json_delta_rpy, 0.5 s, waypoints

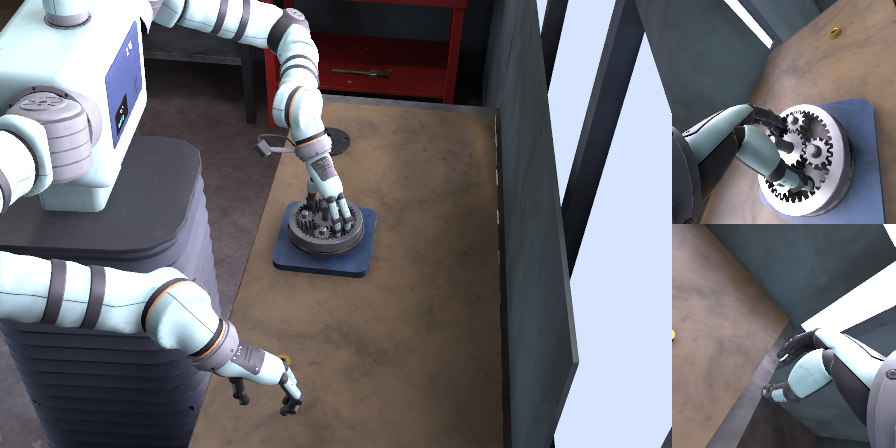R 365 -476 990, 0 0 -100, 99 -11 0, 41, tips 13 12 104, 20 66 105, 5 66 106. L 417 -39 917, 0 0 -100, -65 76 0, 73, tips 13 6 104, 20 -81 105, 5 -79 105. Camera 483 -1050 1822, -4 74 -67, 100 5 0

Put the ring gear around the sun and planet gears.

{"right": {"position": {"x": -0.2, "y": -0.2, "z": 0.0}, "thumb": {"thumb_x": -0.2, "thumb_y": -0.1, "thumb_z": 0.0}, "index": {"index_x": -0.3, "index_y": 0.3, "index_z": -0.1}, "middle": {"middle_x": 0.0, "middle_y": -0.1, "middle_z": 0.0}}, "left": {"position": {"x": -1.0, "y": 0.3, "z": 16.2}, "rotation": {"roll": 0.0, "pitch": 0.1, "yaw": -0.1}, "grip": 0.84, "thumb": {"thumb_x": 0.0, "thumb_y": -6.6, "thumb_z": 0.4}, "index": {"index_x": -0.3, "index_y": 3.6, "index_z": -0.1}, "middle": {"middle_x": -0.2, "middle_y": 0.1, "middle_z": -0.3}}}
